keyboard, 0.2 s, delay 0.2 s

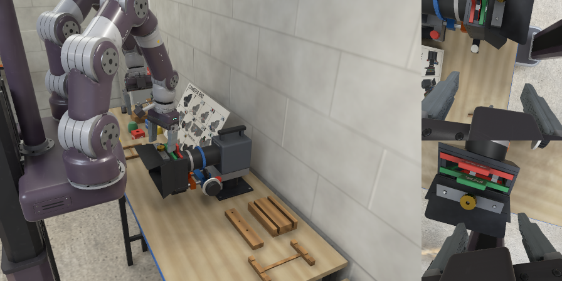R -155 541 1004, -10 99 3, 78 10 -61, 76. L -248 509 1210, 16 93 -34, -91 0 -42, 94. Base. Camera 823, 0 47 88, 100 -1 0

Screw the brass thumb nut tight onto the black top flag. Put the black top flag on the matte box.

R> d9 r9 s27 i6 q15 j1 z18
